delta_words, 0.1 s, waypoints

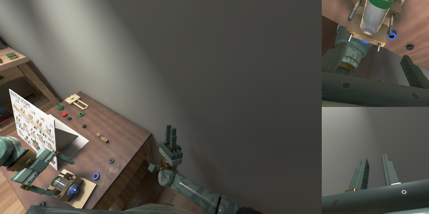R 39 409 253, 3 -80 60, 42 -53 -73, 26. L -399 545 121, 49 85 -16, 22 6 97, 101. Base. Head 3 48. Camera 1446, 0 74 67, 100 0 0

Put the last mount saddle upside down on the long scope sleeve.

R right 1 away 1 tipaway 0 L right 38 up 9 away 36 tipnear 4 ccw 12 tipleft 7 B500500500
